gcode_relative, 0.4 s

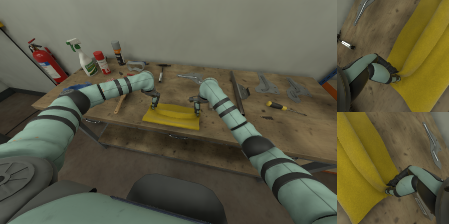R 528 -56 183, -41 -11 -91, 88 24 -42, 0, tips 12 29 105, 18 41 105, 2 41 105. L 525 204 184, -41 11 -90, -87 23 43, 0, tips 13 -31 106, 18 -43 106, 6 -43 105. Base. Head 12 48. Camera 98 17 701, 61 14 -78, 21 -98 -1

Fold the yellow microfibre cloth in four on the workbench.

T1 G91 G1 X0.0 Y0.0 Z0.0 A0.0 B0.0 C0.0 S4.0
T1 M100 (thumb) -3.3 -35.1 13.0
T1 M100 (index) 2.7 30.9 9.7
T1 M100 (middle) -2.0 22.3 5.0
T2 G91 G1 X0.0 Y0.4 Z-0.6 A0.0 B0.0 C0.0 S3.4
T2 M100 (thumb) -3.2 36.4 13.7
T2 M100 (index) 1.8 -30.1 10.2
T2 M100 (middle) -0.6 -22.0 5.6
